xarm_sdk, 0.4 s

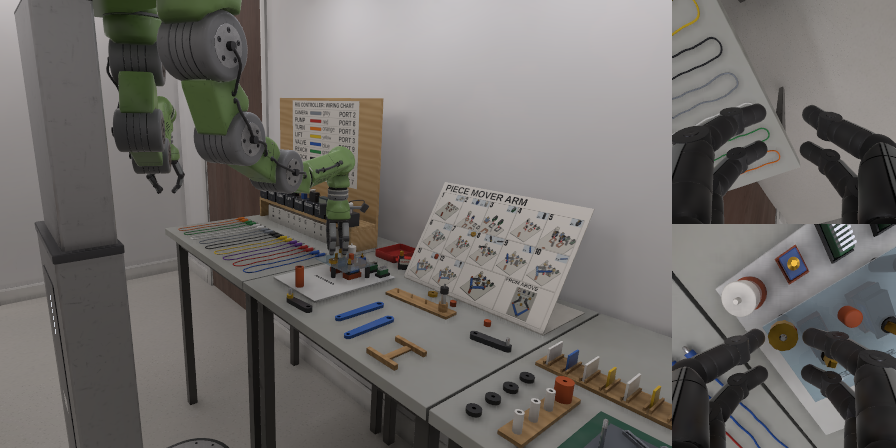R 553 24 67, 0 0 -100, -50 -87 0, 31, tips 19 -23 146, 18 24 147, -18 23 147, -18 -23 146. L 236 550 195, 0 0 -100, -91 43 0, 30, tips 18 23 147, 18 -23 147, -18 -23 146, -18 23 147. Base. Camera -246 -998 480, 59 76 -25, 79 -61 2
right.set_servo_cartesian([552.9, 23.8, 67.2, 179.8, 0.0, -29.9])
right.set_gripper_position(208)
right.move_thumb(18.8, -23.2, 146.2)
right.move_index(18.4, 23.7, 146.6)
right.move_middle(-18.4, 23.2, 146.6)
right.move_ring(-18.4, -23.1, 146.4)
left.set_servo_cartesian([235.9, 550.1, 194.7, -180.0, 0.1, -115.2])
left.set_gripper_position(200)
left.move_thumb(18.3, 22.6, 146.5)
left.move_index(18.4, -23.1, 146.6)
left.move_middle(-18.4, -22.8, 146.3)
left.move_ring(-18.4, 23.0, 146.8)
base.move(0.0, 0.0, 0.0)

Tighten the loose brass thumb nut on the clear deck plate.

right.set_servo_cartesian([553.4, 23.6, 64.7, 179.9, -0.1, -29.9])
right.set_gripper_position(160)
right.move_thumb(18.8, -19.2, 146.2)
right.move_index(18.4, 18.7, 146.6)
right.move_middle(-18.4, 18.2, 146.6)
right.move_ring(-18.4, -18.1, 146.4)
left.set_servo_cartesian([236.0, 550.1, 194.7, -180.0, 0.2, -115.2])
left.set_gripper_position(199)
left.move_index(18.4, -23.2, 146.5)
left.move_middle(-18.4, -22.9, 146.3)
left.move_ring(-18.4, 23.1, 146.8)
base.move(0.1, -0.1, 0.0)
